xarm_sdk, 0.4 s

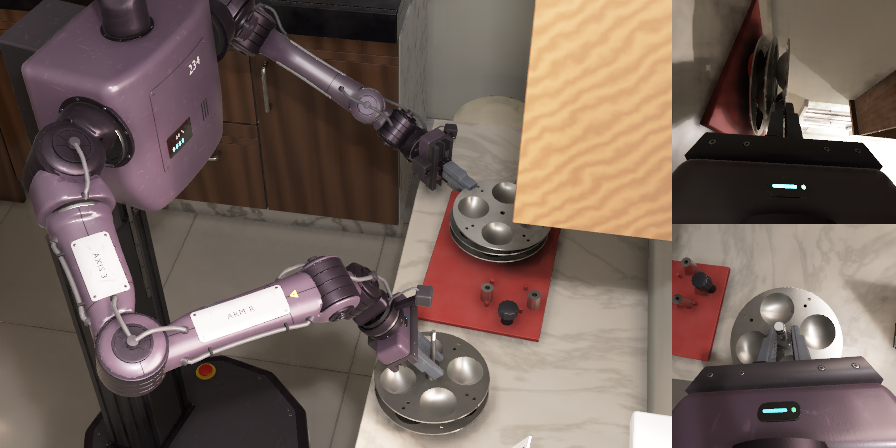R 591 -90 89, 56 22 -80, 37 -93 0, 19. L 497 350 69, 89 -46 -6, 5 -3 100, 2. Base. Camera 931 -1078 1387, -33 65 -69, 91 41 -4
right.set_servo_cartesian([591.4, -89.6, 88.7, 179.9, -36.9, 21.8])
right.set_gripper_position(150)
left.set_servo_cartesian([497.0, 350.1, 69.1, 93.2, -0.2, 62.7])
left.set_gripper_position(19)
base.move(0.0, 0.0, 0.0)

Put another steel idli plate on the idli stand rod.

right.set_servo_cartesian([590.5, -89.7, 88.0, 179.9, -36.5, 21.8])
right.set_gripper_position(282)
left.set_servo_cartesian([496.9, 350.2, 69.2, 93.2, -0.2, 62.6])
left.set_gripper_position(0)
